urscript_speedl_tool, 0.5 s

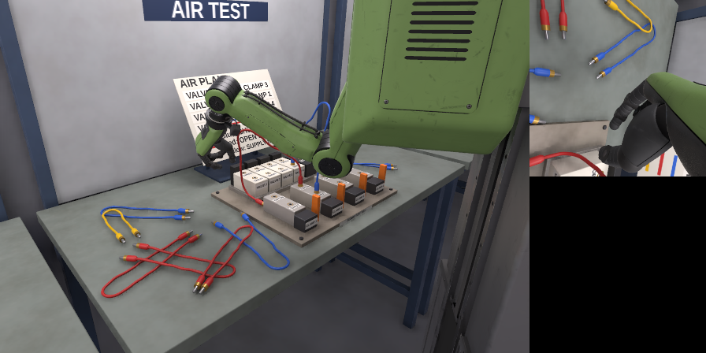R -109 347 918, 38 74 55, -90 43 4, 8, tips 20 27 124, 21 66 125, 6 33 91, -12 81 121. Base. Camera 1361, 0 39 92, 100 0 0

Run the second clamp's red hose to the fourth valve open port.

speedl(in_tool([0.049, 0.040, 0.071, 0.00, 0.00, 0.00]), a=5)
rq_move(234)
set_thumb([0.000, 0.000, 0.000])
set_index([0.000, 0.000, 0.000])
set_middle([0.000, 0.000, 0.000])
set_ring([0.000, 0.000, 0.000])
set_base([0.000, 0.000, 0.000])
